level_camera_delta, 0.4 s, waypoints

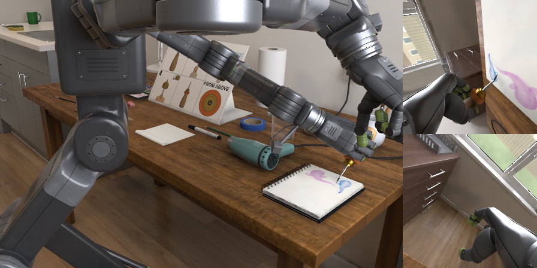R 285 232 529, 0 100 0, 71 1 -70, 59, tips 15 10 124, 24 84 125, 6 84 125, -10 40 66, -21 39 59. L 388 389 856, 72 50 48, -50 -10 86, 23, tips 15 -25 125, 21 -62 125, 4 -65 125, -12 -65 121, -27 -60 109. Base. Camera 476, 0 37 93, 100 0 0

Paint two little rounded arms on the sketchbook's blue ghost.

R500500500499499500499t500500500i500500500m500500500r500500500l500500500 L504500500500500500485t500489498i500505499m501503500r500501500l500499500 B500500500
